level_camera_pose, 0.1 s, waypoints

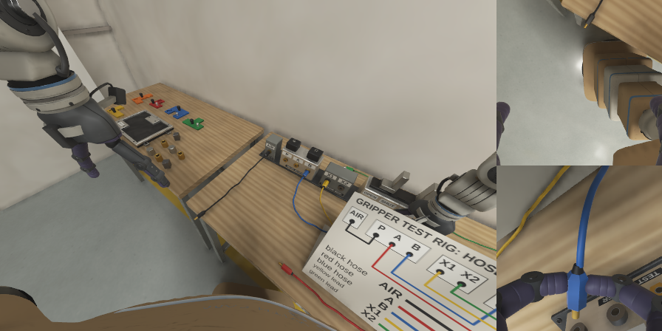R 478 522 198, 1 100 0, -26 0 97, 10, tips 0 -15 129, 0 11 128. L -234 246 201, 0 100 0, 99 0 -15, 126, tips 0 75 146, 0 -74 147. Base. Camera 1453, 0 73 68, 100 0 0
R619631300501600500474500597010t500500500i500500500 L442561300500600500599500485126t500500500i500500500 B500500500

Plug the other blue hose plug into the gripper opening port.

R609631310501600501446500584000t500519486i500476484
